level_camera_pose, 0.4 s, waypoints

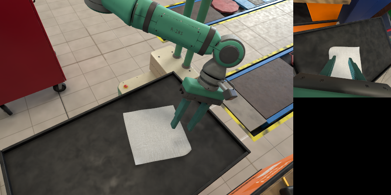R 151 566 297, -28 90 -33, -95 -31 -3, 52. Camera 1583, 5 81 58, 100 -6 0
R538641324472590467405469497052

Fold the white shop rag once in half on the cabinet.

R518639331500600500403500477064
